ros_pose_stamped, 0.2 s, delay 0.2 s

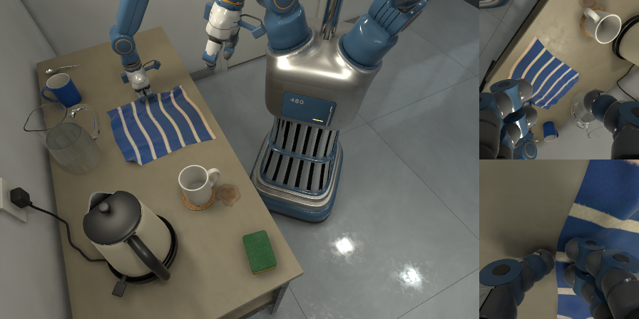R 312 -577 822, 0 0 -100, 68 73 0, 9, tips 0 -16 115, 15 15 117, -15 16 117. L 423 -208 1146, 20 -24 -95, 98 3 20, 46, tips 0 35 116, 16 -34 117, -15 -33 118. Camera 951 52 1584, -51 -22 -83, -33 94 -4
right_pose: {position: {x: 0.3115, y: -0.5766, z: 0.8220}, orientation: {x: 0.365, y: 0.931, z: 0.000, w: 0.001}}
right_gripper: {position: 0.0086}
right_thumb: {thumb_x: 0.0000, thumb_y: -0.0159, thumb_z: 0.1153}
right_index: {index_x: 0.0150, index_y: 0.0149, index_z: 0.1170}
right_middle: {middle_x: -0.0153, middle_y: 0.0157, middle_z: 0.1170}
left_pose: {position: {x: 0.4227, y: -0.2079, z: 1.1461}, orientation: {x: 0.695, y: 0.701, z: -0.015, w: 0.159}}
left_gripper: {position: 0.0455}
left_thumb: {thumb_x: 0.0000, thumb_y: 0.0346, thumb_z: 0.1155}
left_index: {index_x: 0.0156, index_y: -0.0337, index_z: 0.1175}
left_middle: {middle_x: -0.0154, middle_y: -0.0332, middle_z: 0.1175}

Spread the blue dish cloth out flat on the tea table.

right_pose: {position: {x: 0.2901, y: -0.5959, z: 0.8182}, orientation: {x: 0.366, y: 0.931, z: -0.001, w: 0.000}}
right_gripper: {position: 0.0108}
right_thumb: {thumb_x: 0.0000, thumb_y: -0.0179, thumb_z: 0.1163}
right_index: {index_x: 0.0150, index_y: 0.0159, index_z: 0.1180}
right_middle: {middle_x: -0.0152, middle_y: 0.0154, middle_z: 0.1173}
left_pose: {position: {x: 0.4229, y: -0.2087, z: 1.1459}, orientation: {x: 0.696, y: 0.701, z: -0.014, w: 0.158}}
left_gripper: {position: 0.0453}
left_thumb: {thumb_x: 0.0000, thumb_y: 0.0349, thumb_z: 0.1154}
left_index: {index_x: 0.0156, index_y: -0.0339, index_z: 0.1175}
left_middle: {middle_x: -0.0154, middle_y: -0.0332, middle_z: 0.1177}
